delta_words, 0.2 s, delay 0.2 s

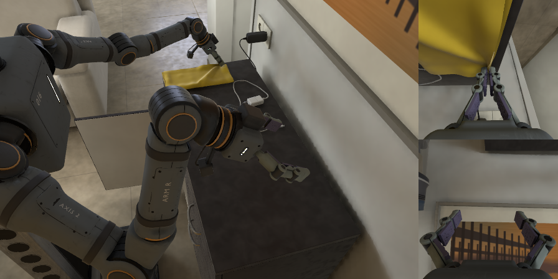R 138 406 357, 83 53 18, -22 1 98, 106. L 40 774 1216, 50 85 18, -32 -2 95, 3. Camera 1671, -1 73 69, 100 1 0

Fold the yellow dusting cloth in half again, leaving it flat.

R right 1 away 1 L left 2 up 7 away 1 open 16
